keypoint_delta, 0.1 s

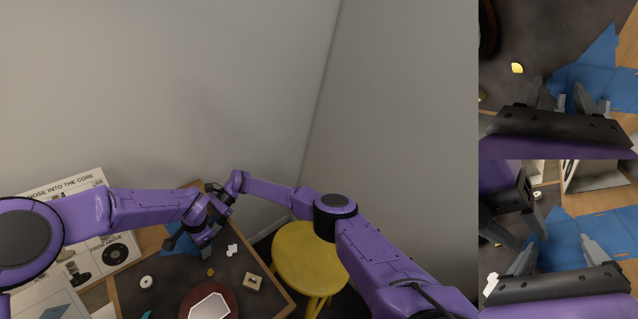R -137 645 415, -66 54 -53, -62 0 78, 84. L -122 637 349, -2 100 2, -64 -3 77, 60. Base. Camera 664, 0 64 77, 100 0 0

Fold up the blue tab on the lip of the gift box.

R500511501502502500502502500 L503514507500500500500500500 B500500500
